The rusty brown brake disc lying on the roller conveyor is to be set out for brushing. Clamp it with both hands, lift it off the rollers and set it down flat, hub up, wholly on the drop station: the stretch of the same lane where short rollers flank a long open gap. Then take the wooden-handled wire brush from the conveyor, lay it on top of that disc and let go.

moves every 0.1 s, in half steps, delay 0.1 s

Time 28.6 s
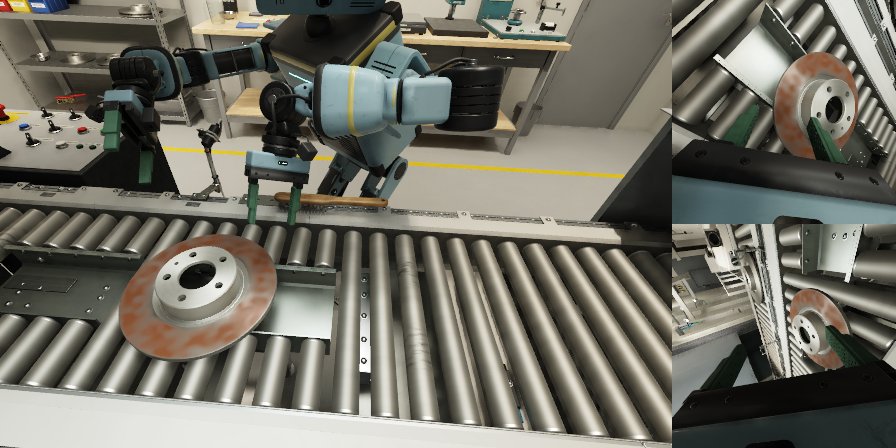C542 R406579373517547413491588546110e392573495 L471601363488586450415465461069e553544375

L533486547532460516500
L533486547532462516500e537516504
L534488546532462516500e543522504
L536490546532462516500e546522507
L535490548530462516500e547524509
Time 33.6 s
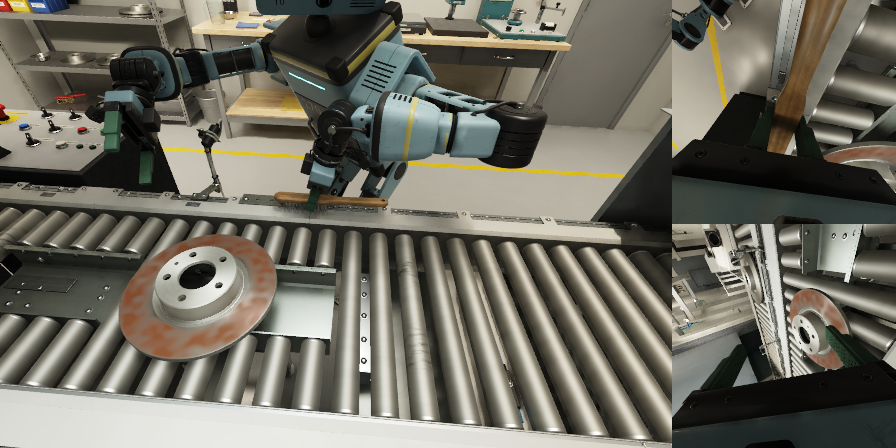C542 R406579373517547413491588546110e392573495 L486617396472596503491501400030e577561379

hold
L500500500500500500493
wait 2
L501482502
L501460502
L499438498
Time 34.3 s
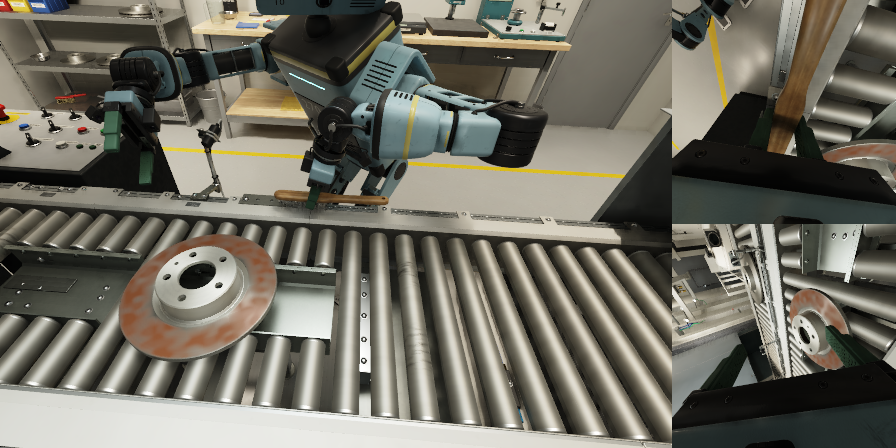C542 R406579373517547413491588546110e392573495 L487613396472596503491501400030e577560379

L493426492e491482498
L472436475
L452458456
L439476447
L436490446
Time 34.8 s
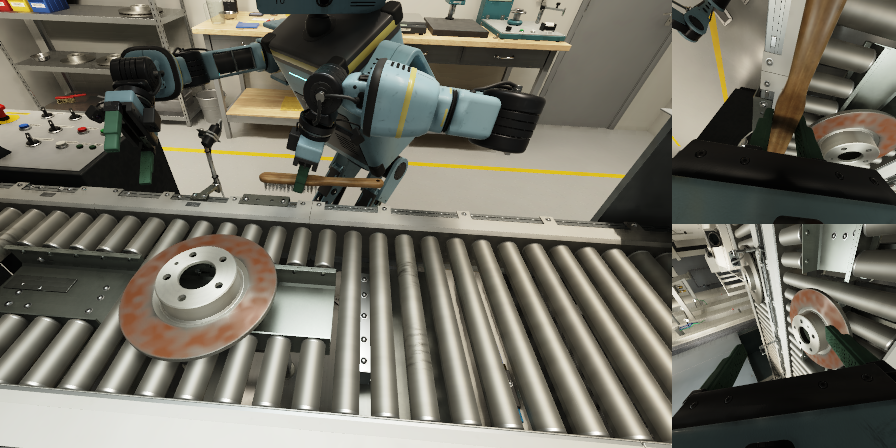C542 R406580373517547413491588546110e392573496 L479599389473596503491501400030e572554378

L432498447
L430500446
L430502446e434488488
L432504445
L435506444
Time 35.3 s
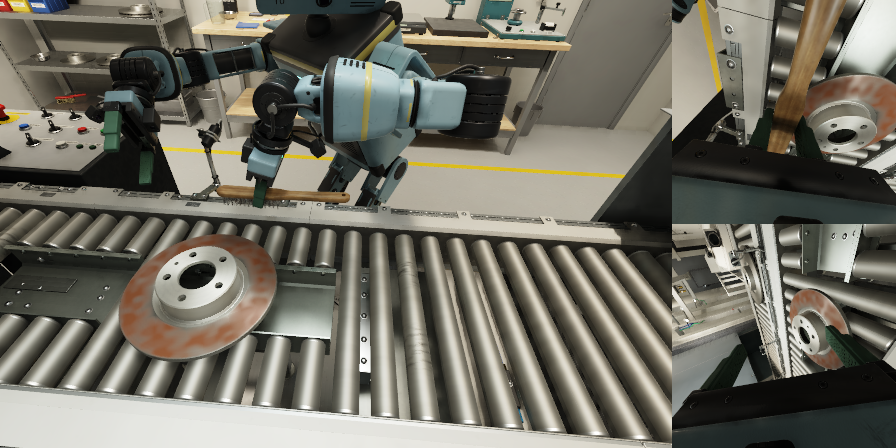C542 R405580373517547413491588546110e392573496 L461599375473596504491501400030e555547374

R502498499 L437504441
L437500441
L437500441
L437506443
L442516446
